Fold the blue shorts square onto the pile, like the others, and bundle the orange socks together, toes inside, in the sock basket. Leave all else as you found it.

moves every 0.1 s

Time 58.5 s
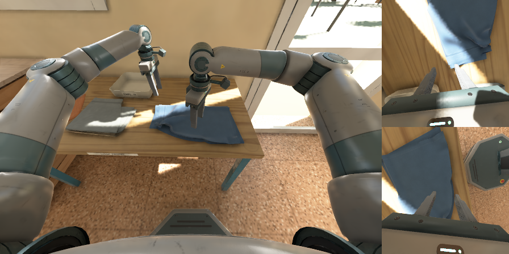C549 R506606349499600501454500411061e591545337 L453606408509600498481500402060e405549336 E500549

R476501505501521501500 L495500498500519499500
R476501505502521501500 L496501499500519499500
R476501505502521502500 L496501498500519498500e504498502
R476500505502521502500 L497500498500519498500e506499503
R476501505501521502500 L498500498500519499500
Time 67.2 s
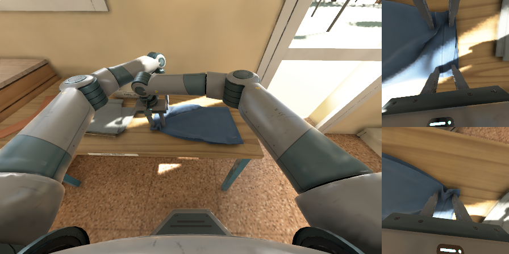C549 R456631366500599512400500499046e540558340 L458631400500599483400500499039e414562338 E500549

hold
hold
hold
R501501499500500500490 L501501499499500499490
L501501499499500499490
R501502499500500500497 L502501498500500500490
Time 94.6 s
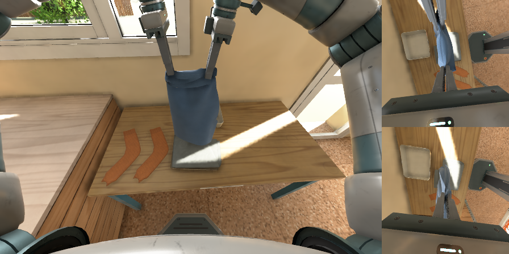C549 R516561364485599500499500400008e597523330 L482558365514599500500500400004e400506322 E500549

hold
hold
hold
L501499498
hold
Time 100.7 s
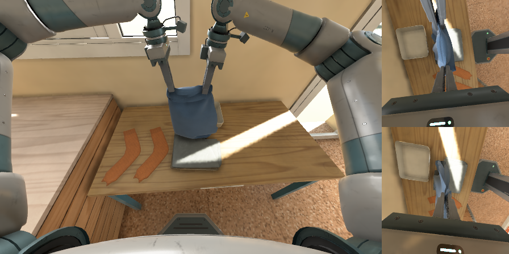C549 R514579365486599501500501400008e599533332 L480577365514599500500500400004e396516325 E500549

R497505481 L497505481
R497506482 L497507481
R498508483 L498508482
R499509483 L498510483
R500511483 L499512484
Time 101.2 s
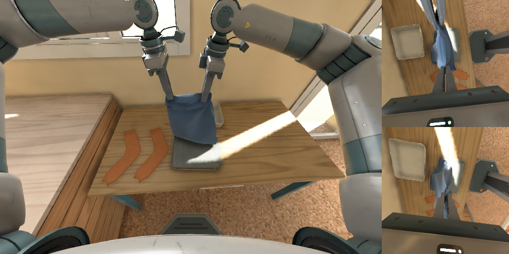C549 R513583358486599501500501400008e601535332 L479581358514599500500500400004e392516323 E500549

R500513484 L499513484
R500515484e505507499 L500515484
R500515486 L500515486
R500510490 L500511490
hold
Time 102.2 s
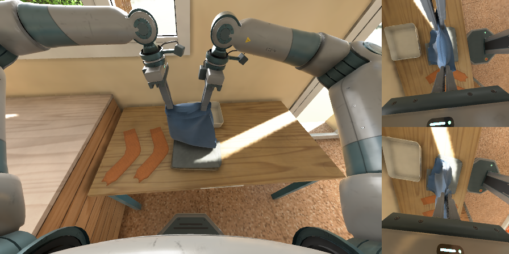C549 R513590353486599500500500400008e603538331 L479587352514599500500500400004e390519323 E500549

hold
hold
hold
hold
hold
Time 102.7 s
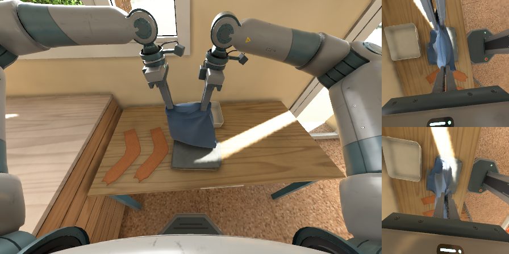C549 R513590353486599500500500400008e603538331 L479587352514599500500500400004e390519323 E500549

R501499494 L500499494e501497499
R502499489 L500499490
R502499486 L500499487
R502500486 L500500486
R501501486 L500501486
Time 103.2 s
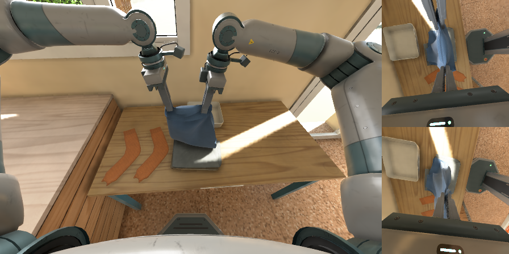C549 R513590348486599500500501400008e604538331 L479587348514599500500500400004e389518322 E500549

R501502487 L500501486
R501502486 L500501486
R501502487 L500501485
R501503486 L500502485
R501503487 L500503484
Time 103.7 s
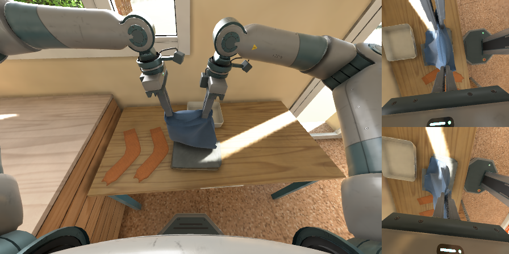C549 R513591343486599500501501400008e605538330 L479588342514599500500500400004e388518321 E500549

R501505487 L500504485
R501505489 L500505485
R501503492 L500503490
hold
L499499498
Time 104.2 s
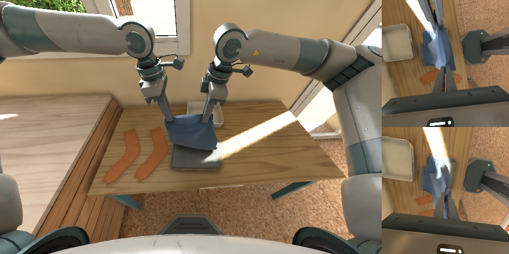C549 R514593339486599500501500400008e606539330 L479590338515599500500500400004e387518321 E500549

hold
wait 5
R501499495 L500499495
R501500492 L500500491
R501500490 L500500489e501496499
R501500490 L500500488
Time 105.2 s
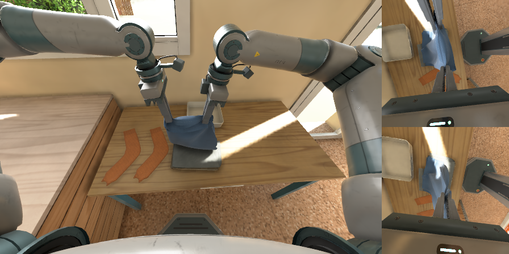C549 R514594338486599500501500400008e606540330 L479591336515599500500500400004e386518320 E500549

R500500490 L501500489
R500501491 L501502489
R500501491 L500502490
R501502491 L500503491
R501503491 L500504491
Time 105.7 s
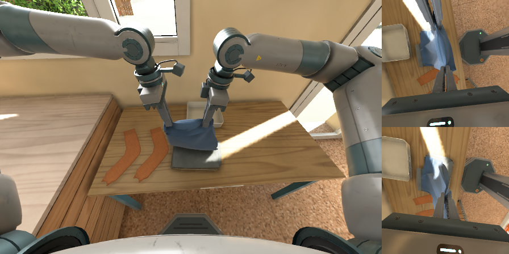C549 R514595334486599500500500400008e607540330 L479592332514599500500500400004e386517320 E500549

R501505491 L500507491
R500509491 L500510491
R500512492 L500513491
R500515492 L500516492
R501517493e502509500 L500517493
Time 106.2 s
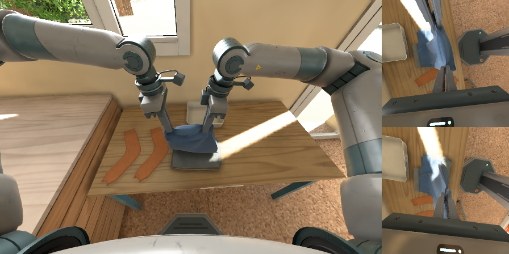C549 R514599331486599500500500400008e607543330 L480597329514599500500500400004e386519321 E500549

R501518494 L500518494
R501517495 L500518495
R500517496499500500500 L500517496499499501500
R500517496498500500500 L500517496498499501500
R500517497497500500500 L500517497498500500500
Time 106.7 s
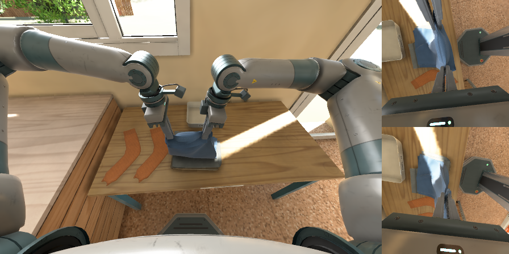C549 R514607329486599500500500400008e607548330 L480604327514599499501499400004e387524323 E500549

R500516498497500500500 L500517498498500500500e501511504
R500517498497500500500 L499517497497500500500e501511504
R500517497 L499517497497500500500
R500517497498500500500 L500517498497500500500
R500516498497500500500 L500517498497500500500
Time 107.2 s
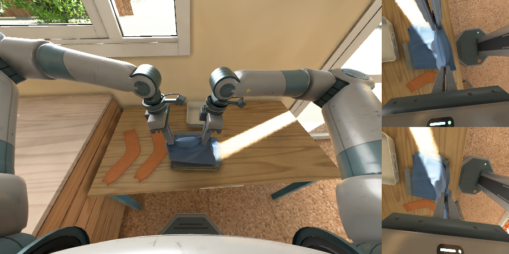C549 R513616328486599495500495400008e607554330 L480614326514599495501494400004e387530325 E500549

R500516499496500500500 L500516499497500500500
R500515501496500500500 L499516501497500500500
R500515503496500500500 L499515504496500500500
R500514506496499500500 L499514506496500500500
R500514508496500500500 L500514509496500500500
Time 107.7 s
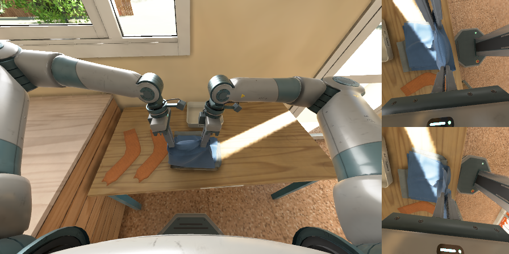C549 R513624330486598488500488401008e607560330 L479621327514598489500488401004e388536326 E500549

R500514510496500500500 L500514511496500501500
R500515511497500500500 L500515512496500501500
R500516512496500500500 L499516512496500500500
R500516513496500500500 L499517513496500500500e504513504
R500517514495500500500 L499518514496500500500
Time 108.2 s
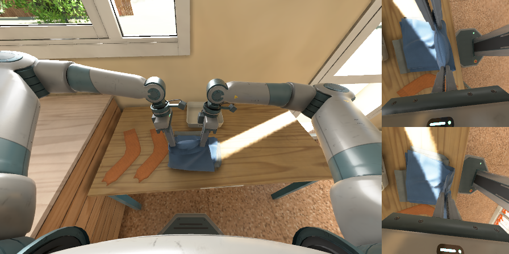C549 R513631335486597482500482402008e606565330 L479628333514597482500482402004e389542328 E500549

R500518515495500500500 L499519517495500500500
R501519517495500500500 L500520518495499500500
R501520519495500500500 L500520520495499500500
R500520520495500499500 L500520520495500500500
R500520520495500499500 L500520521495500500500
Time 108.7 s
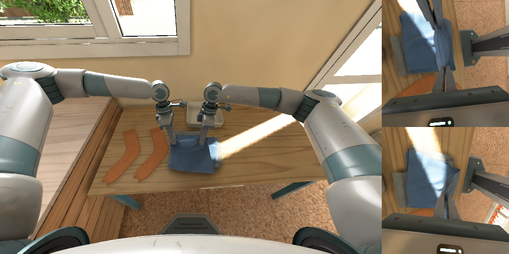C549 R513640343486595473500473404008e602571331 L479637342515595474501473404004e393550331 E500549

R500519520495500500500e486508504 L500520520495500500500
R500519519495500500500e485508504 L499520520495500501500
R501518519496500500500e484510504 L500519519496500501500
R500518517496500500500 L500519518496500501500
R501518517496500500500 L499519518496500500500
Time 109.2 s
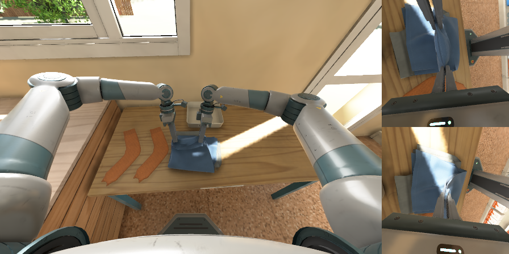C549 R513649352486593466500465406008e595575333 L479647351514593466501466406004e399558333 E500549

R500517516496500500500 L499519518496500500500
R500517516496500500500 L499519518496500500500e519517505
R500517516496500500500 L500518517496500500500e522516506
R501516515496500500500 L500517516496500500500e523516506
R501511510 L500512510
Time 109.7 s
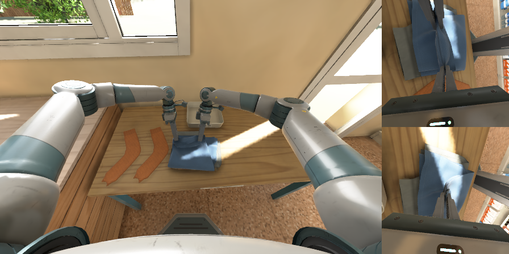C549 R513657359486590459501459409008e587580334 L479655359515590460500459409004e407566336 E500549

hold
L499499500500500501500
hold
hold
R500500500 L500500500
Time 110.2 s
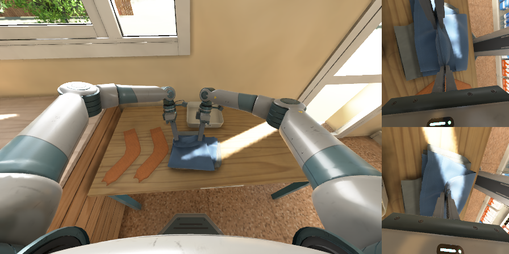C549 R513658361486590458500458409008e586581334 L479657361514590458501458409004e409566336 E500549

R501503505499500500500 L500504504
R501506509 L501507508499500500500
R502507513498500499500 L501509511
R502508513 L501509511498500500500
R502507512499500500500 L501509511
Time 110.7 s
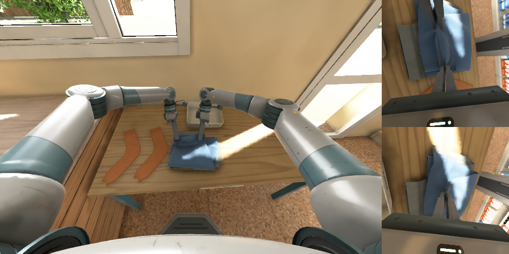C549 R513661365486589456500456410008e581582335 L479660365515589457501456410004e413570337 E500549

R502507511499500500500 L501508510
R502506510499500500500 L502508509499500501500
R502506509 L502507508
R502506509499500500500 L501507508499500500500
R502505509 L501507508
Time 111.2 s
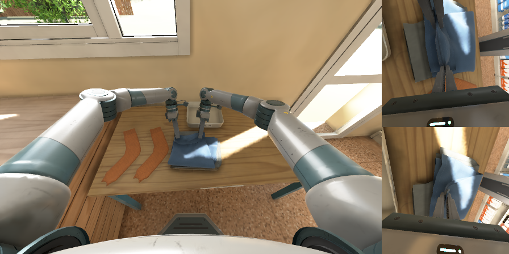C549 R514665370486588455500454411008e575584335 L480664369515588455501454411004e420574337 E500549

R502505508 L501507508499500500500
R503504507 L502506507
R503504507500500499500 L502505506
R502503506 L501505506
R501502503
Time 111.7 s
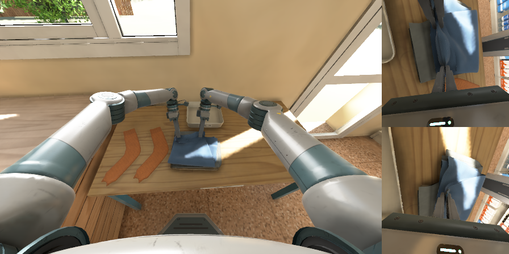C549 R515667374486588454500453412008e569585336 L481667373515588454501453412004e426577338 E500549

hold
hold
hold
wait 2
R500499501 L499501499
R499500503 L498502499
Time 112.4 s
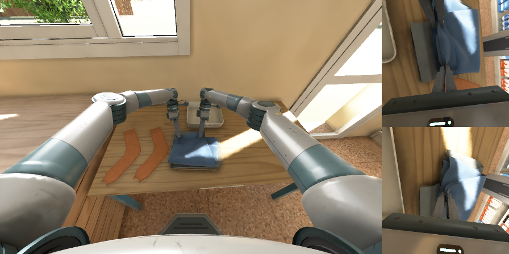C549 R515668375487588454500453412008e568585336 L481668374515588454501453411004e427578338 E500549

R498501505 L498503499
R498501505 L498502498
R498501504 L498502498
R498501504 L497502498
R499501504500500500500 L497503498
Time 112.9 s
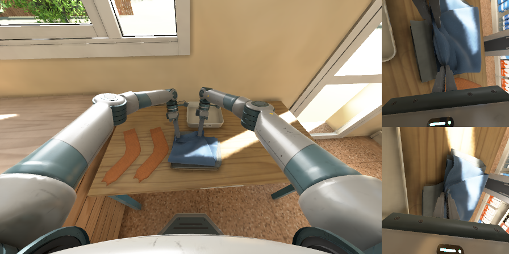C549 R514669377486588454500453412008e562585336 L480669374515588454501453411004e427578338 E500549

R499501503 L497503498
R499500502
R500500500
hold
hold
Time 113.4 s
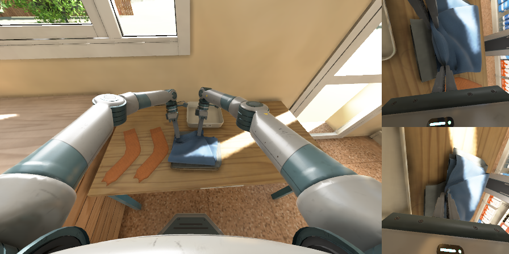C549 R513670379486587453500453412008e558586336 L480670374515588454501453412004e427579337 E500549

hold
R501498499500500500528 L500501498500501501532
hold
hold
L500498499500500500500
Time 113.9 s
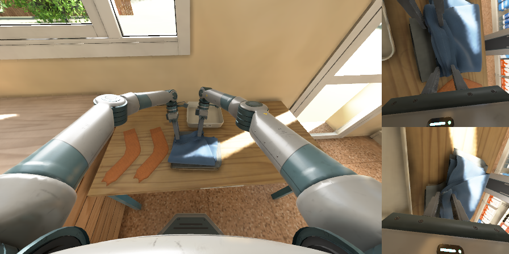C549 R513669379486587453500453412036e557585336 L479670373514588454501453412036e427579337 E500549

hold
hold
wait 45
L500498498
R501495499503500500500 L500495500502500500500
R501490502506500500500 L500489504506500500500e492487502
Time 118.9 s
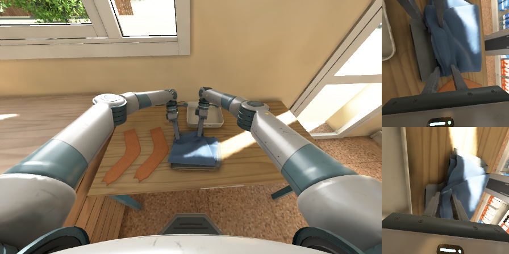C549 R513669379487588455500454411036e559585336 L480669374514588455501454411036e427579337 E500549

R501483505509500500500 L501483507509500500500
R501477506511500500500 L501477508511500500500
R501474504512500500500 L501475506512500500500
R501476500513500501500 L500475504513500500500
R501478496513500501500 L502477499513500500500
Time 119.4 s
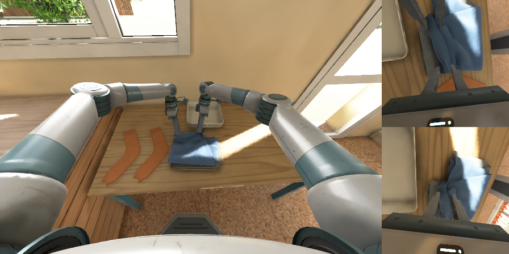C549 R513660381487595472500471404036e575578337 L480660377514595472501471404036e417568338 E500549

R501479490513500501500 L503478496513500500500
R501483490511500501500 L503482494511500500500
R501490492 L502489495
hold
hold
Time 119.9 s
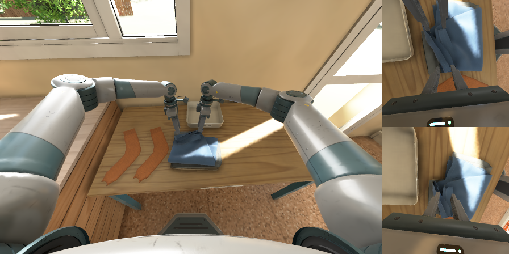C549 R514655379486598483501483401036e587574336 L481654376514598483501483401036e409560337 E500549

hold
L500499499
R500498498
hold
R500498498
hold
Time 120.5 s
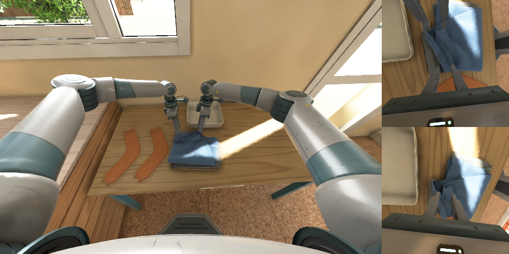C549 R514654378486597483501483402036e587574335 L481655376514598483501482402036e409561336 E500549

hold
hold
R499499492502500501465 L501499494501500499464e499497500
R498499486503500503500 L501499490502500498500e493498498
R498500480505501506500 L501500485503500498500e490497497
R497501476506501507500 L502501482504500498500e488500496
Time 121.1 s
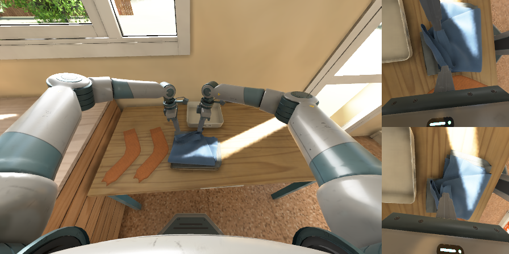C549 R513654375483598486501486401000e593574334 L481655373515598485501484401000e406559336 E500549

R496502472507501509500 L503503480504500498500
R494504469507501510500 L503505478504499497500
R493504469507501510500 L503507478504499496500
R491505469508500510500 L503507479505500496500
R490506468507500510500 L504508479505500497500
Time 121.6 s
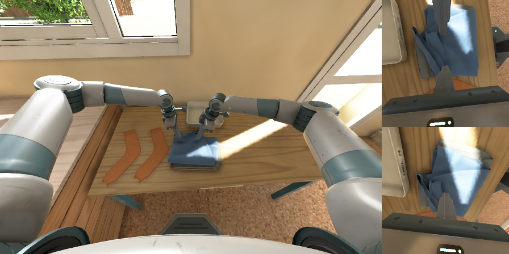C549 R510657362469595498501498400000e607579327 L482658364520598492501491400000e399560333 E500549

R489508467506500509500 L505509478504500498500
R488511467505500508500 L506512478504500498500e496504498
R487514467505499508500e511519487 L505514480504500498500e496507498
R488517473505499508500 L503516484504500498500e495510497
R489519478505499507500 L502517488503500498500e498512498
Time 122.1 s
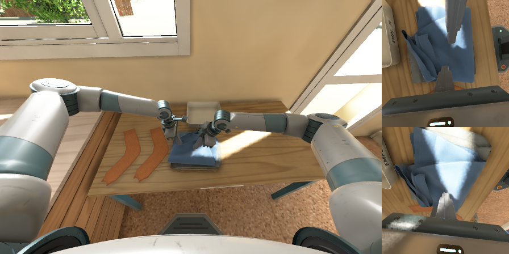C549 R505662348457590506501507400000e614587320 L484663356523597498501498400000e396562332 E500549

R492521486503500505500 L502518493
R495522492502500503500 L502518497501500499500
R497521497 L502516499
R499519498 L501513499
R500512499 L500507499
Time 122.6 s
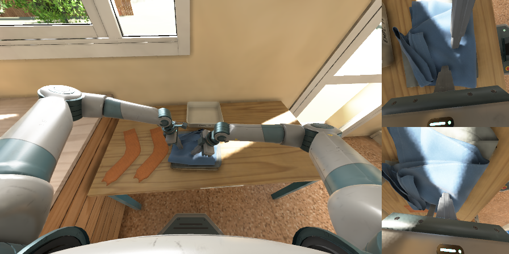C549 R503671345453588509501511401000e615595316 L485671354524597500501500400000e396567331 E500549

R500506498 L500503499
hold
hold
hold
L500499503
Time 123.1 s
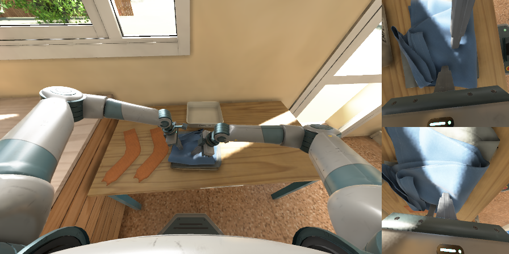C549 R503672345453588509501511401000e615596316 L485672355524597500501500400000e397568332 E500549

L500499507
L500499512
L500499514500500501500
L500499517
L500499519
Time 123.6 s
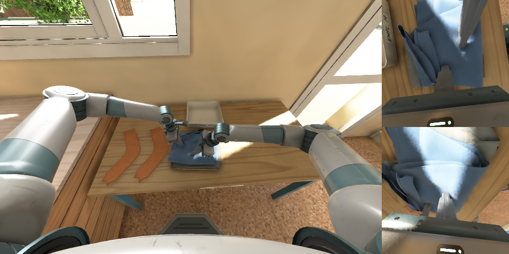C549 R503672345453588509501511401000e615596316 L485672361524597500500500400000e398568333 E500549

L500499520
L499499521
L499499521501500501500
L499499521e511501504
L500500521e513500505
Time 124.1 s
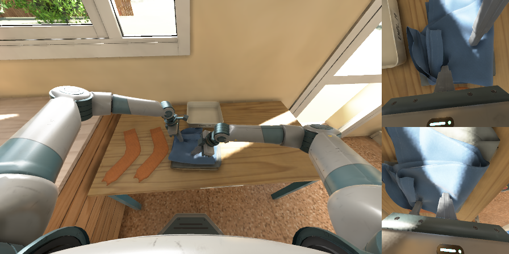C549 R503672345453588509501511401000e615596316 L485672370523597500500500400000e402569334 E500549

L500500522
L499500522500500501500
L499500521
L499500520
L499501520
